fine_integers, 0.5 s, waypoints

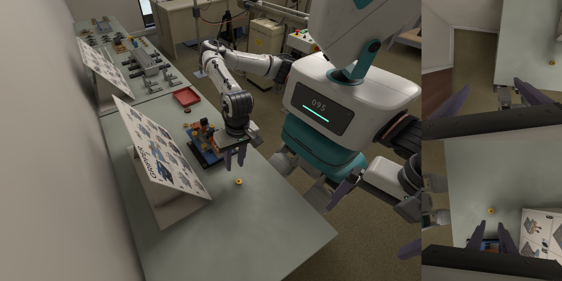R 424 -58 84, 0 -1 -100, 99 -16 0, 36. L 346 293 207, 0 0 -100, 23 -97 0, 128. Base. Camera 684 266 651, -32 -60 -73, -85 52 -5
42359,-5754,8393,23863,20353,-26,3572,34591,29310,20708,-31190,-3623,-43,12800,0,0,0

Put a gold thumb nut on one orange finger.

42217,-2728,3351,24150,20057,102,3572,34589,29303,20710,-31199,-3624,-41,12800,-14,-1,1
